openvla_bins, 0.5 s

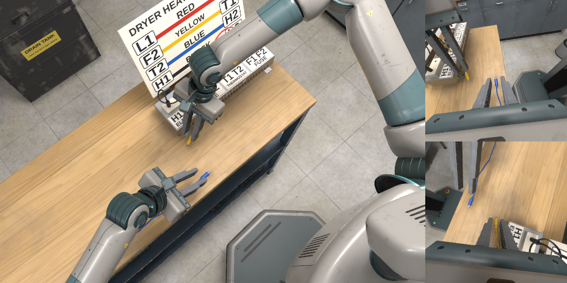R -64 -24 1006, -20 57 80, -79 -57 21, 22. L -41 98 958, 54 -20 82, 66 71 -26, 27. Base. Camera 1008, 0 -34 -94

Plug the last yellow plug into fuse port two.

127 135 152 135 129 119 44 128 128 128 128 128 128 53 128 128 128
